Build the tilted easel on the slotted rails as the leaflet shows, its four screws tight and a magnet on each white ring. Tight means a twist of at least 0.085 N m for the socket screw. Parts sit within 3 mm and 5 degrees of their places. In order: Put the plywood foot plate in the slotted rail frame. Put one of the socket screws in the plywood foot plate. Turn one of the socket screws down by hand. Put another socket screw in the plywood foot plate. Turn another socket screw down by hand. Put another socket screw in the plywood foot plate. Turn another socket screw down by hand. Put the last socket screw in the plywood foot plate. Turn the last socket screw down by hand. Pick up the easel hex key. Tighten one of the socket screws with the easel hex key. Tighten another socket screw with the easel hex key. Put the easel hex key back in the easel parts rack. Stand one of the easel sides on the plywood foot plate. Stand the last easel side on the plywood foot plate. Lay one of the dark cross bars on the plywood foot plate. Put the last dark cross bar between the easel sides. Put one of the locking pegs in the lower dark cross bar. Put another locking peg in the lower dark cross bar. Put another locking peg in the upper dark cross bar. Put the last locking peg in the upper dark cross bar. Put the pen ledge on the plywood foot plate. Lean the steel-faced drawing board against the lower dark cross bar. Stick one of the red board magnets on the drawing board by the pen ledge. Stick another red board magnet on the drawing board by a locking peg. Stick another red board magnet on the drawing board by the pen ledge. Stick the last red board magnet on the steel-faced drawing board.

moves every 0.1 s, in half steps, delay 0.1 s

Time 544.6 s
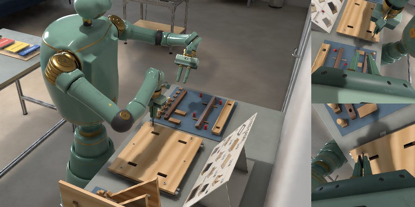C534 R502737566500600499582499443005e471694503 L535707601473576441409500542024e508686688

hold
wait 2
R500504500
hold
R500502500
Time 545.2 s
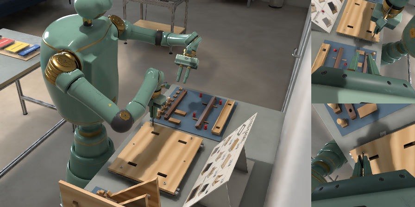C534 R502737566500600499582499443005e471694502 L535707601473576441409500542024e509686688

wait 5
R500504500
hold
hold
R498502501
hold
hold
hold
R500498500
R498496501500500497500
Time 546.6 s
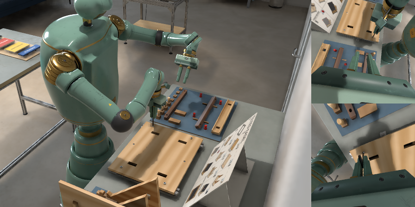C534 R502737566500600499582499443005e471694502 L535707601473576441409500542024e508686688

R497494500502500496500
R496494501502500496500
R496496501502500496500
R497498500
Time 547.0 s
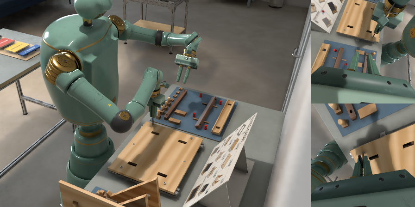C534 R502736566502600500582498443005e471694502 L535707601473576441409500542024e509686688

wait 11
R500500500
hold
hold
R499498498
hold
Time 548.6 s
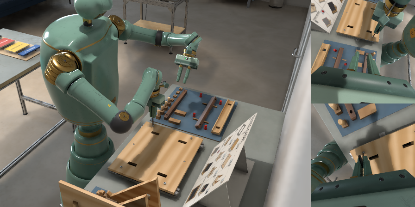C534 R502736566504600501582497443005e470694501 L535708601473576441409500542024e509686688

hold
R500500500
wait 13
R500498500
R500496500
R498492501
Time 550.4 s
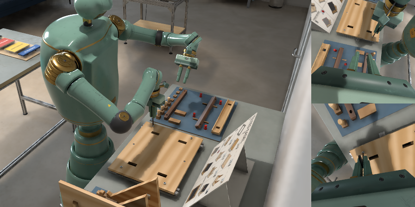C534 R502736566504600501582497443005e470694501 L535708601473576441409500542024e509686688

R498492501
hold
R499498498
hold
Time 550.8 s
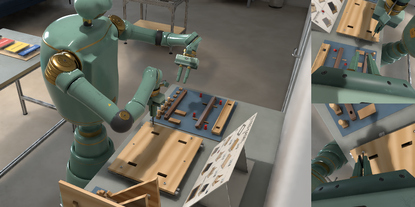C534 R502735566504600500582497443005e471693501 L535708601473576441409500542024e509686688

hold
R498498501500480500500
R498498501500446500500
R498498501500422500500e490522507
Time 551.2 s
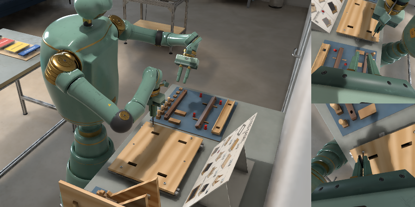C534 R502735566504600501585497448005e471693501 L535708601473576441409500542024e509686688

R498500501499414498500
R498500501499414498500
R498498501499414498500e490522510
R500498500500416500500
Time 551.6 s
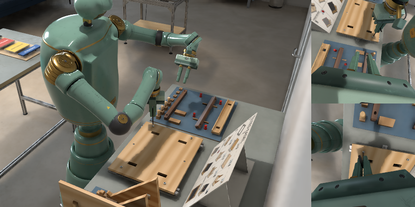C534 R502735566503600502600497506005e469697502 L535708601473576441409500542024e509686688

R500500500500414500500
R500500500500412500500
R498500501499412498500e498504504
R496500501499414498500e504494499
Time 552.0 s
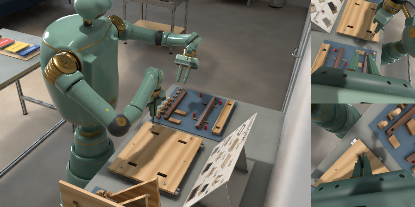C534 R502734566501600504577497563005e467701504 L535708601473576441409500542024e509686688

R497498500500414500500
R499498498501414502500e504494499
R500498500500412500500
R500500500500414500500e504490499
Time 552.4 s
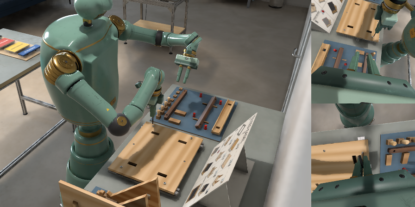C534 R502734566498600503524497597005e468700505 L535708601473576441409500542024e509686688

R500500500500412500500
R500498497502414499500e506492498
R496500498502414499500
R499498498500414500500e504492499
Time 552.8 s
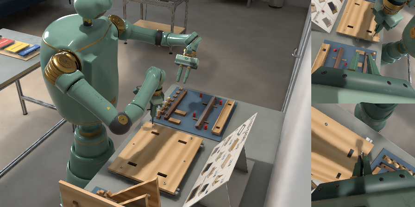C534 R502735566497600502461497592005e469699505 L535708601473576441409500542024e508686688

R498498501500412500500
R498498501500432500500
R498500501500468500500
hold
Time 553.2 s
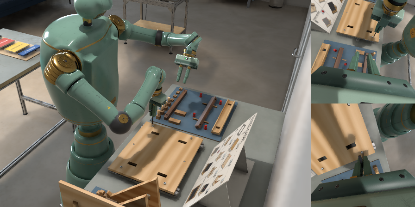C534 R502734566496600500416497554005e469699506 L535708601473576441409500542024e508686688

R499500498
R499500498500500500500
hold
hold
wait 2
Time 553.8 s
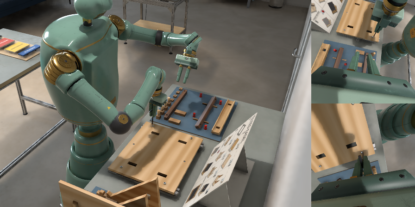C534 R502734566496600500414497551005e469699506 L535708601473576441409500542024e508686688

R498498501
hold
hold
hold
hold
hold
hold
hold
hold
R497500500
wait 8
R500500500
R500502500
R499504498
R499504498
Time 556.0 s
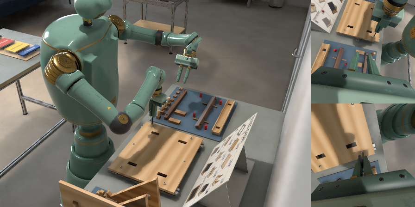C534 R501735566496600500414497551005e469699506 L535708601473576441409500542024e508686688

R500504500
R498504501
R498504501
R500504500
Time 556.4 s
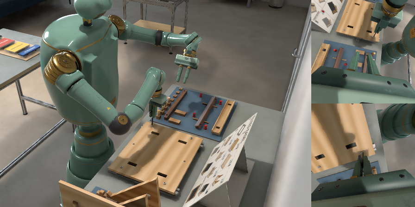C534 R501736566496600500414497551005e468700506 L535708601473576441409500542024e508686688

R500504500
hold
R497504500
R497504500
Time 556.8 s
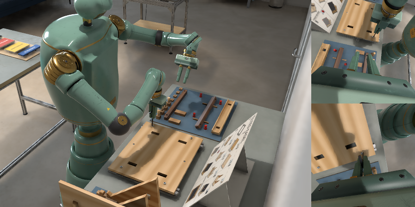C534 R501737566496600500414497551005e468701506 L535708601473576441409500542024e508686688

R499506498
hold
R500504500
hold
